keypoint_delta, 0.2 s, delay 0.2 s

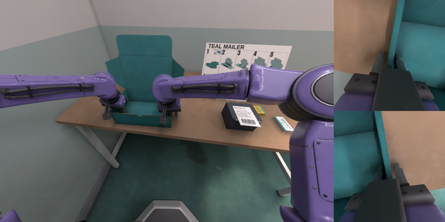R 27 401 382, 17 94 30, 98 -15 -8, 32. L -243 401 411, -11 94 34, 98 15 -10, 32. Base. Head 1 45. Camera 425, 0 70 71, 100 0 0

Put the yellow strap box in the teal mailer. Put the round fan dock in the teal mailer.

R512420500500501501500501502 L506415501502499504502500505 B500500500 E500500
